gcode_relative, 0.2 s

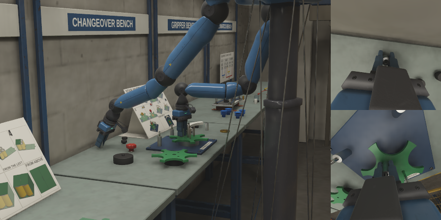R 404 75 64, 0 0 -100, 2 -100 0, 18. L 675 388 23, 44 17 -88, 36 -93 0, 19. Base. Camera -1119 1676 571, 71 -69 -17, -70 -71 -1

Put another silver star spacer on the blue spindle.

T1 G91 G1 X0.0 Y0.0 Z0.0 A0.0 B0.0 C0.0 S31.5
T2 G91 G1 X-0.3 Y-0.7 Z-1.2 A0.0 B0.0 C0.0 S0.1
